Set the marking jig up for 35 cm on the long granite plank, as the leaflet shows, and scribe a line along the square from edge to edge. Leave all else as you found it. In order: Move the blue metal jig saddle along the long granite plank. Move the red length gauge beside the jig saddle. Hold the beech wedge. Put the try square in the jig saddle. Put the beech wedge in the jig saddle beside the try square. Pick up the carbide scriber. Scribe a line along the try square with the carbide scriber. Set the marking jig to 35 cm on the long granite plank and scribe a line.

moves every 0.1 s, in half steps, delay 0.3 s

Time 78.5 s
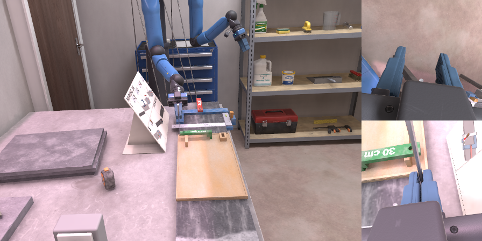C524 R490648587502550413400500497007e460596709 L600607747539588472519462409044e523597804

R498506501
R499506502500502500500
R499506502
R500504500
R500504500
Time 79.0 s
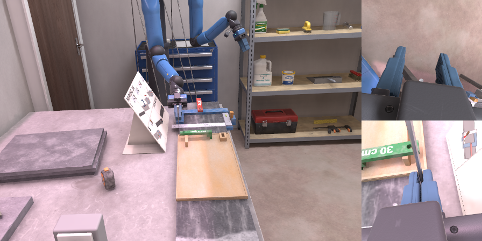C524 R490650587502550413400500498007e460596708 L600607747539588472519462409044e523597804

R498506501
R500500500
hold
hold
hold
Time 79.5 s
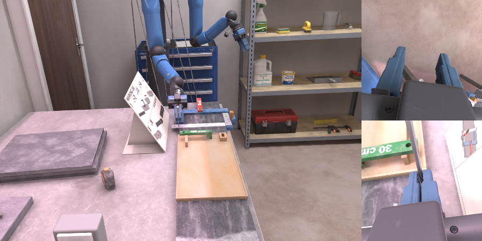C524 R490651587502550413400500498007e460596708 L600607747539588472519462409044e523597804

hold
hold
R499500504
R498502509
R498502509
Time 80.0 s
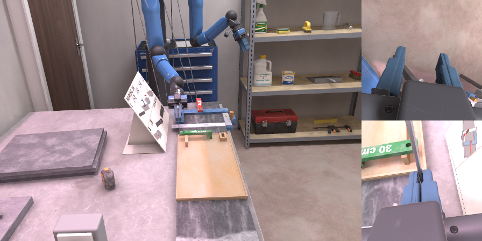C524 R490651587502550413400500498007e460596708 L600607747539588472519462409044e523597804

R500502508
R500502508
hold
hold
R502504508
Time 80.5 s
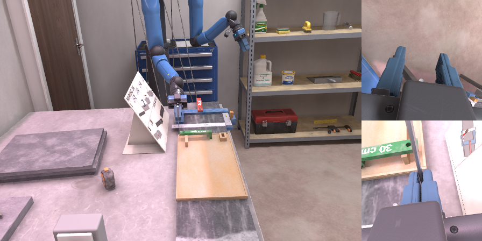C524 R490651588502549413400500498007e460596709 L600607747539588472519463409044e523597804

R504508507
R508508506504498499500
R514510505
R522510505503498497500
R528510503503496497500
R532510504504496499500
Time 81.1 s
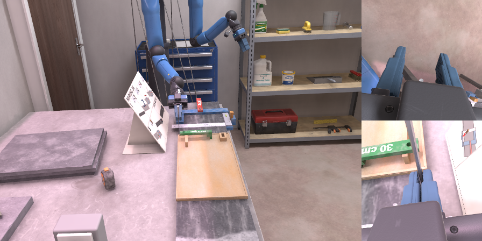C524 R490651588502548412400499497007e460596709 L600607747539588472518462409044e523597804

R534508504
R534508504501496498500
R534508504501494498500
R534508504503496497500
R534508504503496497500
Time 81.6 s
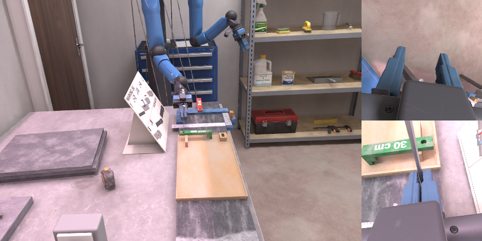C524 R497651588504549413400499495007e462595707 L600607747539588472519462409044e523597805

R534508504
R534508504501496498500
R534508504501494498500
R534508504
R534508504503496497500
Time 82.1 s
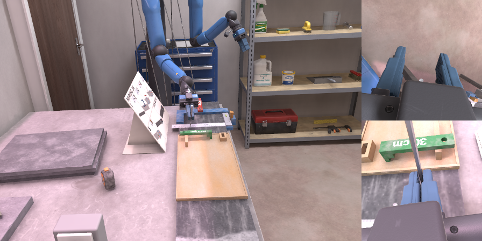C524 R506651588508549413400499490007e465595704 L600607747539588472519462409044e523597804

R536508503504494499500
R534508504
R534508504501496498500
R534508504501496498500
R534508504503496497500
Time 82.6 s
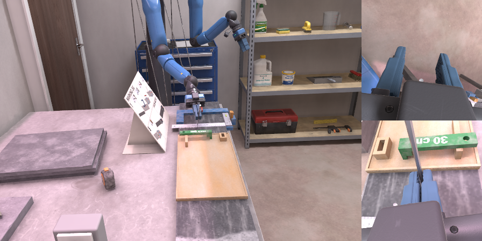C524 R515651588512549414401499486007e468594701 L600607747539588472519462409044e523597804

R534508504503496497500
R534508504501496498500
R534508504501496498500
R534508504501494498500
R536508503
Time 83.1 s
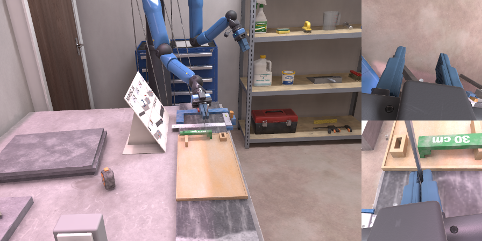C524 R524651588515549414402499482007e472592698 L600607747539588472519462409044e523597804

R533508502504496499500
R533508502504496499500
R536506503501496498500
R534506504501496498500
R534508504501494498500
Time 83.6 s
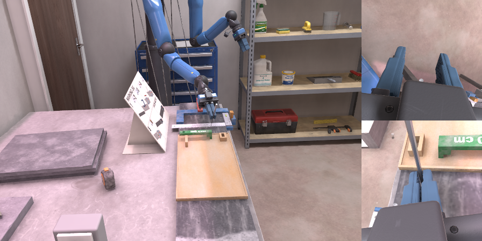C524 R533651588519549415402499478007e476591695 L600607747539588472519462409044e523597804

R534506504501494498500
R533508502501496498500
R533508502501496498500
R534506504501496498500
R532506504501496498500
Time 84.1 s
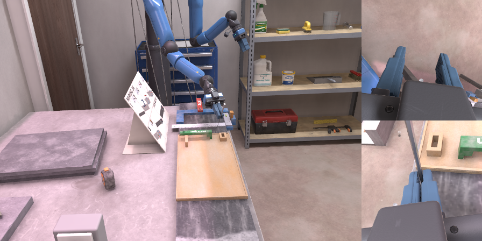C524 R542651588523549416404499473007e481588692 L600607747539588472519462409044e523597804

R530506503504496499500
R523508502
R519506503501498498500
R512506505
hold
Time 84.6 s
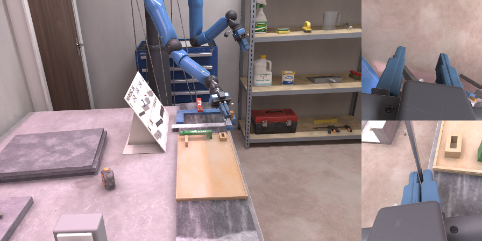C524 R550651588526549417405499470007e486585688 L600607747539588472519462409044e523597804

hold
hold
R500502500
R496496499
R489484497501502498500
